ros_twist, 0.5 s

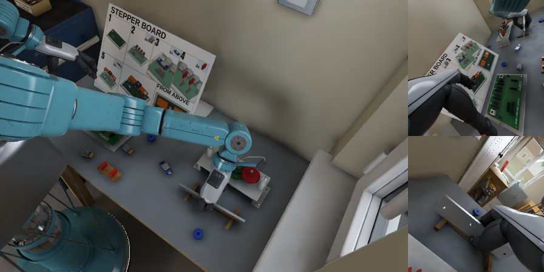R 199 -514 23, 0 0 -100, -96 29 0, 1, tips 16 41 122, 21 56 124, 5 58 124. L 367 -15 180, 0 0 -100, -59 80 0, 96, tips 15 12 123, 21 -106 124, 4 -106 125. Base. Camera -119 -539 786, 57 12 -81, 31 -95 7

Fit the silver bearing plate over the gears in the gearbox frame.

right_twist: {linear: {x: 0.022, y: -0.007, z: 0.002}, angular: {x: -0.03, y: -0.09, z: -0.12}}
right_gripper: {position: 0.000}
right_thumb: {thumb_x: 0.000, thumb_y: 0.000, thumb_z: 0.000}
right_index: {index_x: 0.000, index_y: 0.000, index_z: 0.000}
right_middle: {middle_x: 0.000, middle_y: 0.000, middle_z: 0.000}
left_twist: {linear: {x: 0.000, y: 0.000, z: 0.000}, angular: {x: 0.00, y: 0.00, z: 0.00}}
left_gripper: {position: 0.096}
left_thumb: {thumb_x: 0.000, thumb_y: 0.000, thumb_z: 0.000}
left_index: {index_x: 0.000, index_y: 0.000, index_z: 0.000}
left_middle: {middle_x: 0.000, middle_y: 0.000, middle_z: 0.000}
cmd_vel: {linear: {x: 0.000, y: 0.000}, angular: {z: 0.000}}
